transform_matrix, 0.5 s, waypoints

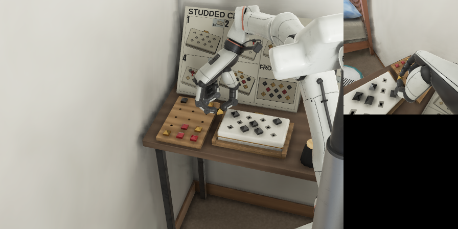R 607 60 60, -33 1 -95, 13 99 -3, 4, tips 25 47 155, 26 83 157, 9 64 89, -15 61 79, -31 59 73. Camera -431 504 1026, 73 -21 -65, -34 -94 -9
matrix: -0.937 0.127 -0.325 0.607 0.129 0.992 0.013 0.060 0.324 -0.030 -0.945 0.060; gripper: 0.004; thumb: 0.025 0.047 0.155; index: 0.026 0.083 0.157; middle: 0.009 0.064 0.089; ring: -0.015 0.061 0.079; little: -0.031 0.059 0.073

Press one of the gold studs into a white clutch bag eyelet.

matrix: -0.929 -0.163 -0.333 0.550 -0.141 0.986 -0.089 0.049 0.343 -0.036 -0.939 0.055; gripper: 0.000; thumb: 0.024 0.054 0.152; index: 0.026 0.076 0.154; little: -0.030 0.059 0.073
